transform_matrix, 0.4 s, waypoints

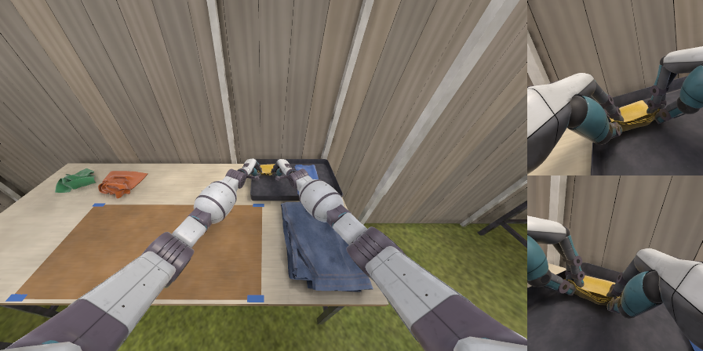R 941 -68 835, 41 39 -83, 90 0 44, 0, tips 21 48 154, 31 64 156, 6 62 154. L 940 30 839, 41 -39 -82, -89 0 -45, 0, tips 21 -49 153, 32 -66 155, 6 -67 153. Base. Head 0 42. Camera 118 0 1551, 74 0 -67, 0 -100 0
right matrix: -0.171 0.898 0.406 0.941 0.921 -0.001 0.390 -0.068 0.351 0.441 -0.826 0.835; gripper: 0.000; thumb: 0.021 0.048 0.154; index: 0.031 0.064 0.156; middle: 0.006 0.062 0.154
left matrix: -0.173 -0.895 0.411 0.940 -0.921 -0.001 -0.391 0.030 0.350 -0.446 -0.824 0.839; gripper: 0.000; thumb: 0.021 -0.049 0.153; index: 0.032 -0.066 0.155; middle: 0.006 -0.067 0.153
base: 0.000 0.000 0.000
head: -0.001 0.732

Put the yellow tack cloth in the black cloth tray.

right matrix: -0.165 0.906 0.390 0.937 0.921 0.000 0.390 -0.069 0.353 0.423 -0.834 0.832; thumb: 0.025 0.077 0.143; index: 0.028 0.043 0.146; middle: 0.006 0.055 0.150
left matrix: -0.166 -0.904 0.393 0.936 -0.920 -0.001 -0.391 0.030 0.354 -0.427 -0.832 0.837; thumb: 0.024 -0.074 0.142; index: 0.029 -0.047 0.147; middle: 0.006 -0.061 0.150
head: -0.001 0.731
